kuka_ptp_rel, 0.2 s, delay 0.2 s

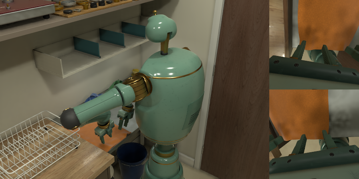R joints 39 7 -83 109 67 -113 -55, 261 80 922, 12 21 -97, 7 -98 -20, 49. L joints 71 67 -117 135 58 -62 -84, 260 228 922, 12 -21 -97, -7 -98 20, 49. Torso joints 445. Base. Camera -634 1103 1919, 54 -69 -48, -79 -61 -1

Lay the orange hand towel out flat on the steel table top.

R: PTP_REL {A1 -1.16, A2 -0.65, A3 1.05, A4 1.29, A5 -1.71, A6 -4.48, A7 1.67}
R: GRIP(54.1)
L: PTP_REL {A1 -0.15, A2 1.17, A3 0.81, A4 2.05, A5 -3.30, A6 -1.70, A7 2.75}
L: GRIP(53.9)
